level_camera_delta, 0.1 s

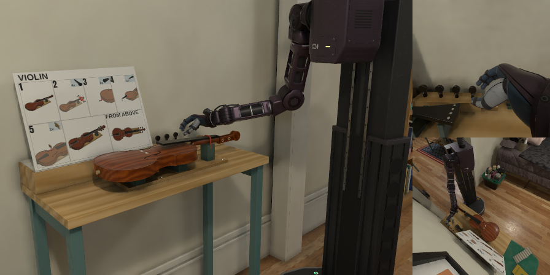R -94 365 1570, -75 66 -5, -36 -34 87, 26, tips 13 20 105, 20 59 105, 5 59 105, -8 34 56, -18 33 50. Base. Camera 1248, 0 24 97, 100 1 0

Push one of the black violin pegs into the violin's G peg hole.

R494501503500500500501t500500500i500500501m500500500r500500500l500500500
